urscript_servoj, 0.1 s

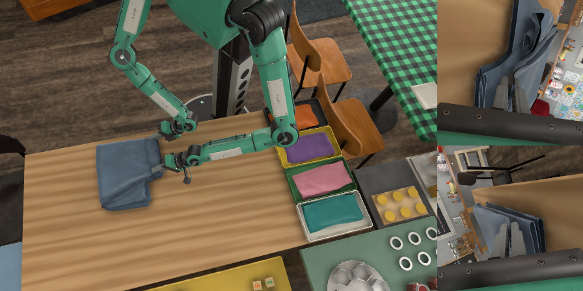R joints 52 -13 -128 69 23 -105 56, 458 48 51, 71 -49 -50, -41 28 -87, 5. L joints 8 39 -48 91 9 -10 -63, 549 180 50, 71 -49 -50, 41 -29 86, 8. Torso joints 861. Base. Camera 688 652 1293, -31 -27 -91, -71 70 3
servoj([0.9096, -0.2273, -2.2371, 1.2079, 0.4069, -1.8341, 0.9820]) # right
rq_move(243) # right
servoj([0.1417, 0.6741, -0.8453, 1.5863, 0.1517, -0.1785, -1.1052]) # left
rq_move(237) # left
set_torso([0.861])
set_base([0.000, 0.000, 0.0000])

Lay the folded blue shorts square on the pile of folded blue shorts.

servoj([0.9100, -0.2262, -2.2369, 1.2085, 0.4075, -1.8336, 0.9806]) # right
rq_move(218) # right
servoj([0.1435, 0.6762, -0.8479, 1.5846, 0.1543, -0.1764, -1.1037]) # left
rq_move(207) # left
set_base([0.000, 0.000, -0.0002])
